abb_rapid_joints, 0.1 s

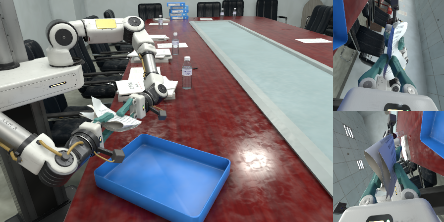R joints 15 83 40 62 -139 -83 -38, 486 66 209, -40 92 1, 0 0 -100, 23. L joints 71 86 55 103 26 55 -45, 454 133 194, 23 -97 0, 0 0 100, 2. Torso joints 689. Camera 1015 -258 535, -62 65 -44, 72 69 -2
T_ROB_R: MoveAbsJ [14.5,83.3,40.3,62.2,-139.1,-83.5,-38.3], vmax, fine, tool0;
T_ROB_R: g_MoveTo 22.8;
T_ROB_L: MoveAbsJ [70.9,86.0,54.5,102.8,26.2,54.6,-45.4], vmax, fine, tool0;
T_ROB_L: g_MoveTo 2.0;
Set_torso [688.6];

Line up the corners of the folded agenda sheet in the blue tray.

T_ROB_R: MoveAbsJ [14.5,83.3,40.1,62.3,-139.3,-83.2,-38.8], vmax, fine, tool0;
T_ROB_R: g_MoveTo 0.0;
T_ROB_L: g_MoveTo 0.0;
